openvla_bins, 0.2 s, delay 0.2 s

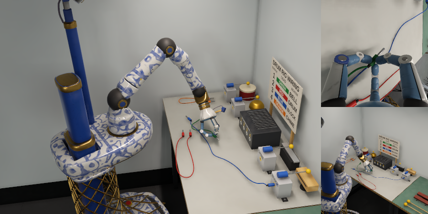R 284 150 1882, 31 95 -9, -64 14 -75, 12, tips 0 -15 133, 10 6 132, -12 9 133. Base. Camera 1188, -6 -85 -53

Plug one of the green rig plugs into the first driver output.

136 117 139 126 106 114 13 128 129 127 128 128 128 128 128 128 128 128 128
